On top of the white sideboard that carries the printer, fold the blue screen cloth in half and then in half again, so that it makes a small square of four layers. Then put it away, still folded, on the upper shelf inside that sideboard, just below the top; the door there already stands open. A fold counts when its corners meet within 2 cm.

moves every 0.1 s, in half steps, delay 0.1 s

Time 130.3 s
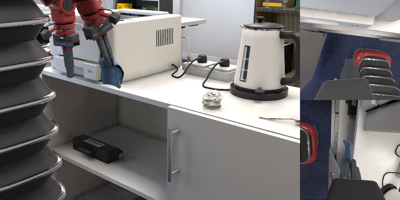C517 R469570572525593528562462569002e440506505 L432585598504600507586500449000e393511559

hold
R500504497e496500502 L500502497e500506500
R500510497e496508502 L500510497e500514500
R500520497e497520500 L500520497e500524500
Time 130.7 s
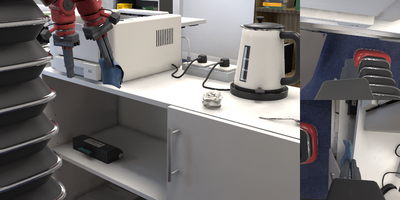C517 R469570572526593528562462569002e440506505 L432586598504600507586500449000e393511559

R500530497e500532500 L500530497e500534500
R500540497e500542500 L500540497e500544500
R500550497e500550500 L501548498e500552500
R501558498e500558500 L501558498e500558500
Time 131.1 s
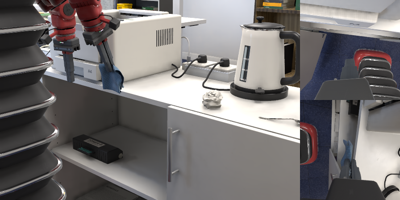C517 R469576572525593528562462569002e440512505 L432591598504600507586500449000e393518559

R501566498e503564500 L500566500e500562500
R501564498e503562500 L498566499e500562500
R500562497e503560500 L500562497e501560498
R500554497e500554500 L500554497e501556498
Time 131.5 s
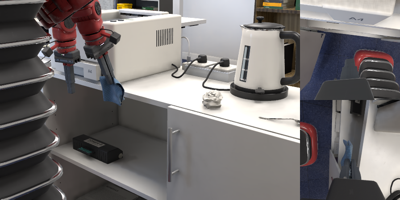C517 R469586572526593528562462569002e440522505 L432602598504600507586500449000e393527559

R500552497e500554500 L501552498e500554500
R500552497e500554500 L501552498e500554500
R500552497e500554500 L501552498e500554500
R500550497e500554500 L500550497e500554500
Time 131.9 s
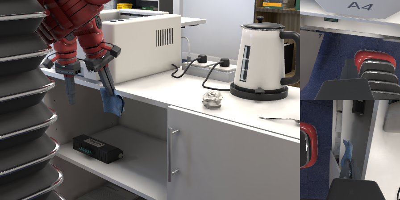C517 R469595572525593528562462569002e440531504 L432611598504600507586500449000e393536559

R501552498e500556500 L498552499e500554500
R500552500e500556500 L498552499e500554500
R498552499e499554502 L501552498e500554500
R500550497e499554502 L501550498e500554500
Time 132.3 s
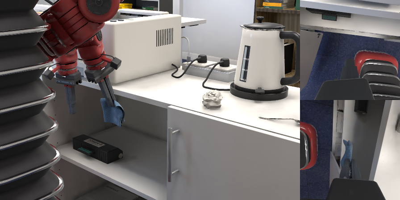C517 R469604572526593528562462569002e440539505 L432620598504600507586500449000e393545559

R500554497e500556500 L501552498e500556500
R500554497e500556500 L500554497e500556500
R500554497e500556500 L500554497e500556500
R501552498e500554500 L500552497e500554500
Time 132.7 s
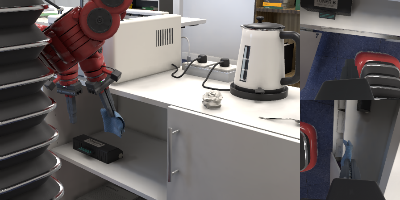C517 R469613572526593528562462569002e440548505 L432628598504600507586500449000e393554559

R501550498e500554500 L498550499e500554500
R501554498e500554500 L498552499e500556500
R500552497e500554500 L500552500e500556500
R500554497e500556500 L501554498e500556500
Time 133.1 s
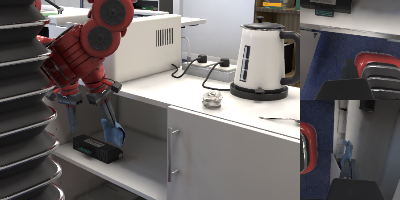C517 R469621572526593528562462569002e440557505 L432637598504600507586500449000e393563559

R498554499e500556500 L501554498e500556500
R498556499e500556500 L500554497e500556500
R500552497e500554500 L500550497e500554500
R501550498e500554500 L500550497e500554500
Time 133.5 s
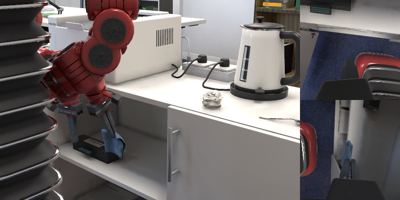C517 R469631572526593528562462569002e440566505 L432646598504600507586500449000e393572559

R501550498e500554500 L501552498e500554500
R501552498e500556500 L500554500e500556500
R498554499e500556500 L500554500e500556500
R500554497e500556500 L498554499e500556500
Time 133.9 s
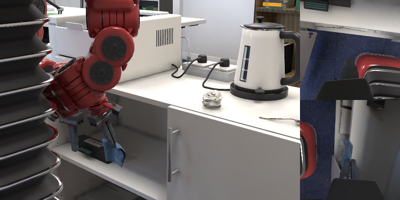C517 R469639572525593528562462569002e440575505 L432655598504600507586500449000e393580559

R498554499e500554500 L500552497e500554500
R500552497e500554500 L500550497e500554500
R501548498e499552502 L501546498e500552500
R501540498e497548500 L500540500e498550499
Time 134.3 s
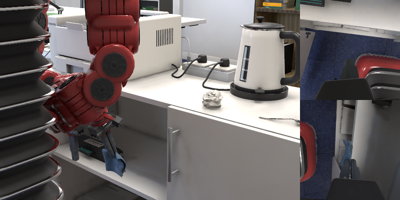C517 R469648572525593528562462569002e440583505 L432663598504600507586500449000e393589559

R500530500e497538500 L500530500e498540499
R498520499e497526500 L500520497e500526500
hold
R500504497
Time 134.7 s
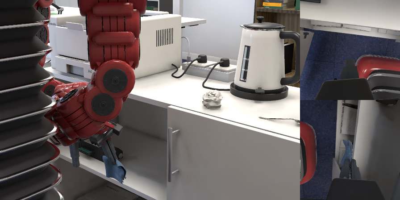C517 R469653572525593528562462569002e440588505 L432668598504600508586500449000e393594559

hold
hold
R511492508510502490500
R522486521522502481500
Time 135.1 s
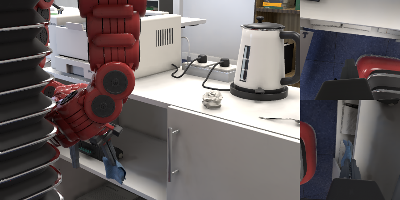C517 R469653572526592529562461568002e440589504 L432669597504600507586500449000e393594559

R538484539531500473500
R550488553535500471500
R565494570536498469500
R574502578535500471500
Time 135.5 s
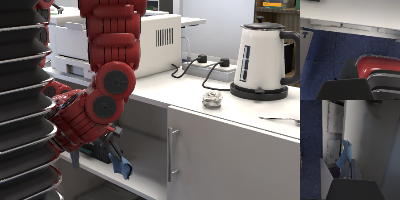C517 R477651580540581543555442560002e442594502 L432669597504600507586500449000e393594559

R576508585532498474500
R579512585526498479500
R577514581519498484500
R576514578513498490500
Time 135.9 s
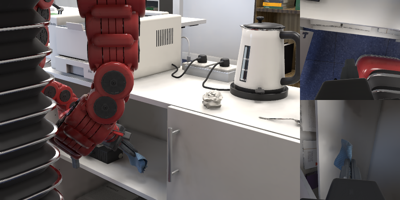C517 R489653594550568554545427550002e450602508 L432669597504600507586500449000e393594559

R573512576509498494500
R575508577
R573512573505500496500
R572510574507500498500
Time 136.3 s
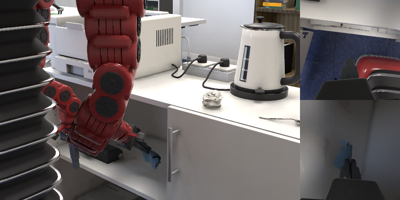C517 R500656606552564556543423548002e459605519 L432669597504600507586500449000e393594559

R563518565
R551528549504498498500
R529540527
R509548504
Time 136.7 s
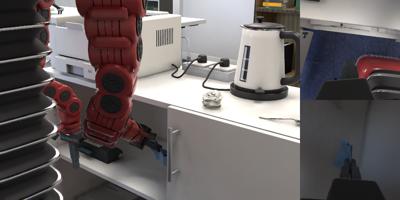C517 R509660615553561558541421546002e468606528 L432669597504600507586500449000e393594559

R488548483
R474540468
R460534457
R456530452
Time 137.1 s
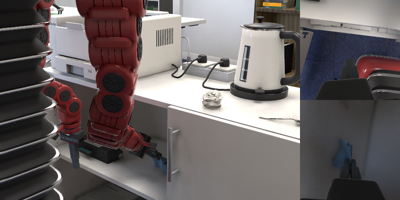C517 R506668612553562558541421546002e468608525 L432669597504600507586500449000e393594559

R455528451499500502500
R456528449 L500498500
R457528450
R459526454499502502500
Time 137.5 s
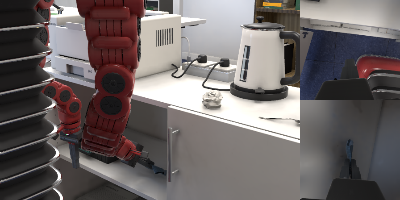C517 R498673604552563558542422547002e464611518 L432669598504600507586500449000e393594559

R461524458
R465522461498500503500
R466524462
R470522467
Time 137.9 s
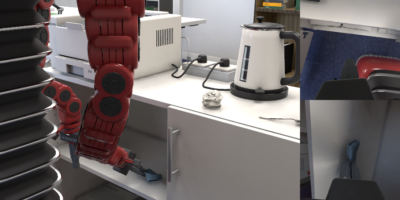C517 R493677597552564557543423547002e461612513 L432669598504600507586500449000e393594559

R478516476499500502500
hold
hold
hold
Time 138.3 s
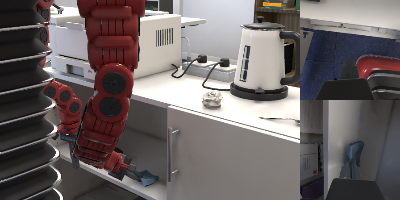C517 R490679595551565557544424548002e459613511 L432669598504600507586500449000e393594559

R500498497
hold
R500496497500500500510
R498492499500500500507
R498490499500500500515
R500488500
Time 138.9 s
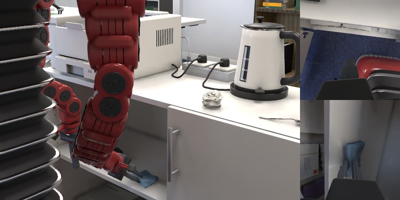C517 R489678594551565556544424548014e459613511 L432669598504600507586500449000e393594559

R495486494500500500505
R488480483499500502500
R478476473498500503500
R471474465495500504500
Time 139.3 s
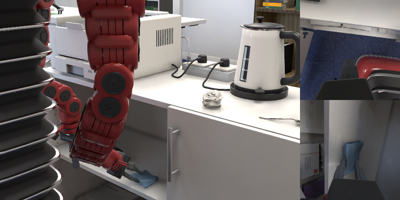C517 R488676593550566556544425549019e457612508 L432669598504600507586500449000e393594559

R463470459494500505500e459480464
R459466451490500507500
R452458444485502514507
R446446439477502520500
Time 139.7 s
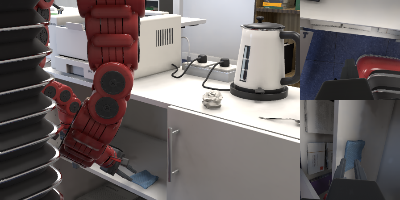C517 R481670586547571553548429552024e450608502 L432669598504600507586500449000e393594559

R439442429472502524507
R434438425469500527500
R444448435472500524500
R464468455
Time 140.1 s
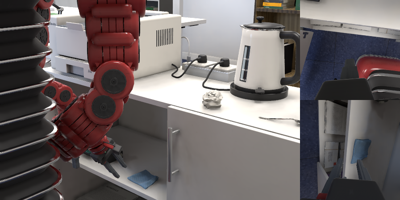C517 R472661575536584541556445562031e442597498 L432669598504600507586500449000e393594559

hold
hold
hold
hold
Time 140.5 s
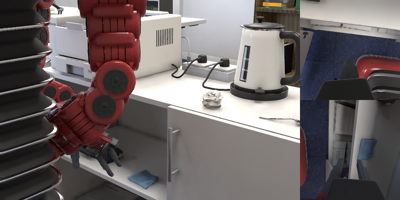C517 R470660572533587537558450564031e440594498 L432669598504600507586500449000e393594559

R524504515506490495497
R546510532513478490493
R568516546518468486500
R575518550521464486491
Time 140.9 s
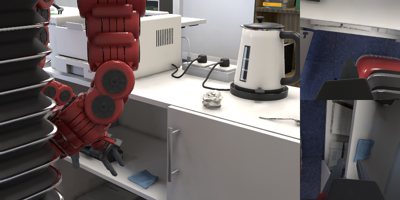C517 R475661576533583544550445567024e444598497 L432669598504600507586500449000e393594559

R576518552522462487500
R577518554524462488497
R576520552526462489500
R576522552526462489497
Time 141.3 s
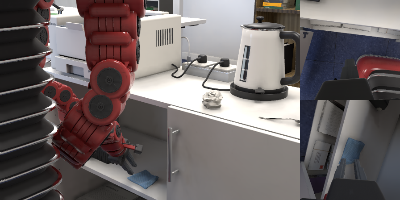C517 R487665585528575560532434568019e457607496 L432669598504600507586500449000e393594559

R574524551526460489500
R571524546523462493500
R554516531516474495500
R535504517
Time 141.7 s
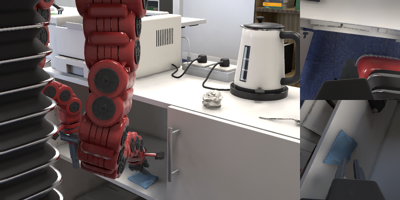C517 R497670593517566573516425564016e477615495 L432669598504600507586500449000e393594559

R515498506506494499500
R504498501503498500500
hold
hold
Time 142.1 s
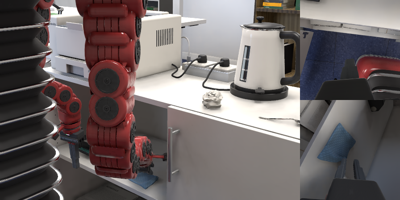C517 R499670594516565575514424563016e481615495 L432669598504600507586500449000e393594559

R519496532497504500496
R536496565494508501493
R552496594493510502500
R557498601492512501500
R554504594492510501500
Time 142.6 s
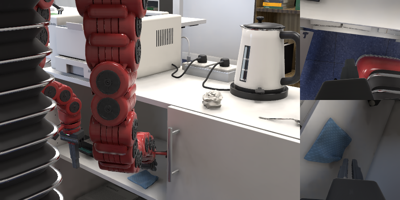C517 R505670604518566573517425564008e484614509 L432669598504600507586500449000e393594559

R549506587492510501500
R545516579493508502500
R542522570493506502500
R531514549493504502500
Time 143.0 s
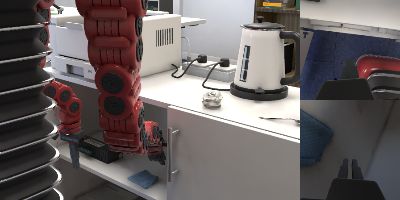C517 R513672619522569569521428566008e489609527 L432669598504600507586500449000e393594559

R516506525
hold
hold
R500498500500500500500
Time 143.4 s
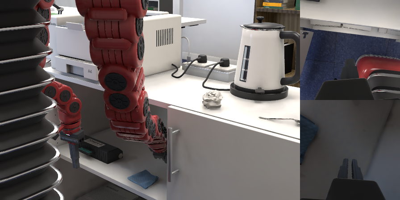C517 R516674623522571567522430567008e491607532 L432669598504600507586500449000e393594559

hold
R491490486503500500504
R473478459504498498500
R455468433506498499510
R443462419e442526398
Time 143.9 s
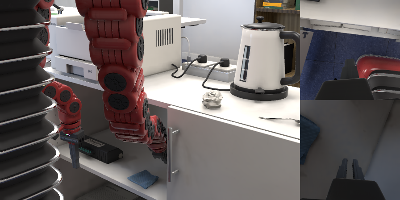C517 R513672621522570568522429567017e488609525 L432669598504600507586500449000e393594559

R434464412503502500509e428520400
R425470403497508500500e413508409
R419472401494514501509e404498415
R416474399490516503500e399488421
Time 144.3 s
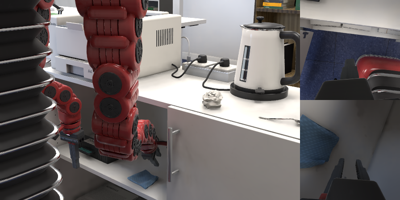C517 R502667606522570568523429566033e475611510 L432669598504600507586500449000e393594559

R415476400489518504509
R413480399485520506500
R413474406484522508509
R411478405477524510500
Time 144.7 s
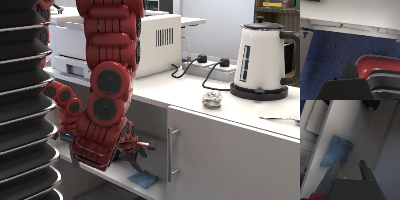C517 R488663591526575561531434568051e460607499 L432669598504600507586500449000e393594559

R412476411475526513510
R409476411472526514500
R423478426476524512500
R449484451
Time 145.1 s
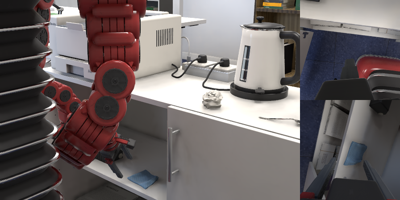C517 R474659577528584547544445571064e447600495 L432669598504600507586500449000e393594559

hold
hold
hold
hold
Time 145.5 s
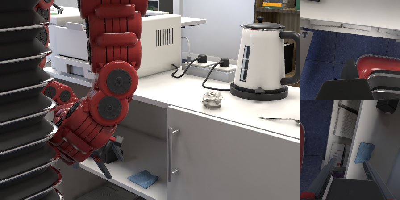C517 R470658572528586542549450571064e445598494 L432669598504600507586500449000e393594559

hold
hold
hold
hold
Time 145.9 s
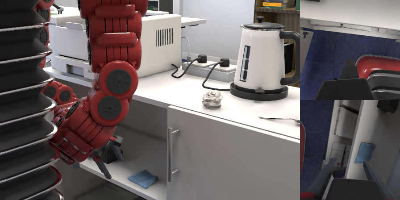C517 R470658572528587541549450571064e445598495 L432669598504600507586500449000e393594559

hold
hold
hold
